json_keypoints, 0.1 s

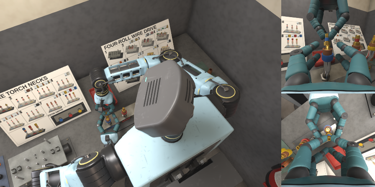R 388 108 161, -15 7 -99, 49 87 -1, 4, tips 18 -8 131, 19 13 131, -19 6 130, -19 -4 130. L 368 118 119, 90 -38 22, -39 -92 0, 42, tips 19 29 131, 19 -30 132, -19 -29 131, -19 29 131. Base. Camera -88 165 1079, 45 -23 -86, -49 -87 -2
{"right": {"points": [406.5, 99.4, 279.6, 382.1, 97.7, 161.5, 394.1, 118.9, 161.2], "thumb": [18.5, -8.0, 130.6], "index": [18.6, 12.5, 131.2], "middle": [-18.6, 6.3, 130.2], "ring": [-18.6, -4.3, 130.0]}, "left": {"points": [260.4, 164.0, 92.8, 356.2, 89.8, 119.0, 380.4, 147.0, 119.0], "thumb": [18.6, 28.8, 131.1], "index": [18.6, -29.6, 131.5], "middle": [-18.6, -28.6, 131.4], "ring": [-18.6, 28.9, 131.1]}, "base": [0.0, 0.0, 0.000]}

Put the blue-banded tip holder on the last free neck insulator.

{"right": {"points": [401.0, 101.5, 287.5, 381.8, 101.0, 168.7, 391.7, 118.4, 168.7], "thumb": [18.5, 4.9, 124.8], "index": [18.6, -8.7, 120.8], "middle": [-18.6, -11.9, 120.3], "ring": [-18.6, 13.4, 120.0]}, "left": {"points": [260.4, 163.9, 92.8, 356.2, 89.8, 119.0, 380.3, 146.8, 119.0], "index": [18.6, -29.2, 131.5], "middle": [-18.6, -28.4, 131.1], "ring": [-18.6, 29.2, 131.1]}, "base": [0.0, -0.1, 0.000]}
